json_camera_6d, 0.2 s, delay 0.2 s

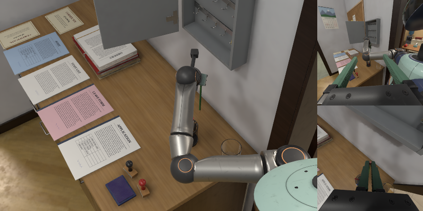R 153 -96 1483, 29 -3 96, 94 21 -28, 7. L 74 307 866, 10 -71 70, 99 0 -14, 80. Camera 2206, -6 -65 -75
{"right": {"position": [0.153, -0.096, 1.483], "rotation": [0.192, -0.978, -0.088, 0.937, 0.209, -0.280], "gripper": 0.007}, "left": {"position": [0.074, 0.307, 0.866], "rotation": [-0.102, -0.706, -0.700, 0.990, -0.001, -0.144], "gripper": 0.080}}

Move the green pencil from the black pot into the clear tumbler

{"right": {"position": [0.235, -0.044, 1.458], "rotation": [0.381, -0.911, -0.160, 0.791, 0.410, -0.454], "gripper": 0.004}, "left": {"position": [0.074, 0.307, 0.866], "rotation": [-0.102, -0.706, -0.701, 0.990, -0.001, -0.143], "gripper": 0.080}}
